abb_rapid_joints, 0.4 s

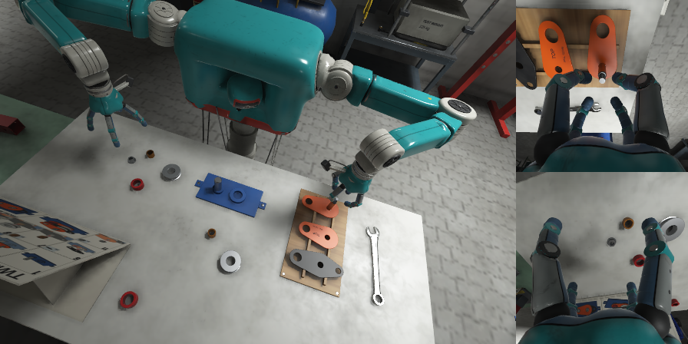R joints 82 85 -73 134 100 -83 33, 335 -300 134, 0 0 -100, 84 54 0, 126, tips 0 -73 123, 72 0 123, 0 72 123, -72 0 123. L joints 13 91 -5 133 -84 93 -86, 296 400 117, 0 0 -100, -69 -73 0, 43, tips 0 28 123, 28 0 123, 0 -28 123, -28 0 123. Torso joints 430. Base. Camera 721 198 703, -57 -7 -82, -31 94 13
T_ROB_R: MoveAbsJ [81.6,85.3,-73.0,133.6,99.6,-82.7,33.0], vmax, fine, tool0;
T_ROB_R: g_MoveTo 126.1;
T_ROB_R: Set_thumb [0.0,-72.6,123.2];
T_ROB_R: Set_index [72.4,0.0,123.3];
T_ROB_R: Set_middle [0.0,72.4,123.3];
T_ROB_R: Set_ring [-72.4,0.0,123.3];
T_ROB_L: MoveAbsJ [13.4,91.3,-4.9,133.3,-84.5,93.4,-86.2], vmax, fine, tool0;
T_ROB_L: g_MoveTo 42.6;
T_ROB_L: Set_thumb [0.0,28.0,122.8];
T_ROB_L: Set_index [28.0,0.0,122.8];
T_ROB_L: Set_middle [0.0,-28.0,122.8];
T_ROB_L: Set_ring [-28.1,0.0,122.8];
Set_torso [430.3];
Set_base [0.0,0.0,0.0];

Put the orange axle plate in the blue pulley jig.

T_ROB_R: Set_ring [-72.3,0.0,123.3];
T_ROB_L: MoveAbsJ [12.8,88.0,-9.8,134.1,-90.6,91.8,-85.7], vmax, fine, tool0;
T_ROB_L: Set_thumb [0.0,28.1,122.8];
T_ROB_L: Set_index [28.3,0.0,122.9];
T_ROB_L: Set_middle [0.0,-28.3,122.9];
T_ROB_L: Set_ring [-28.4,0.0,122.9];
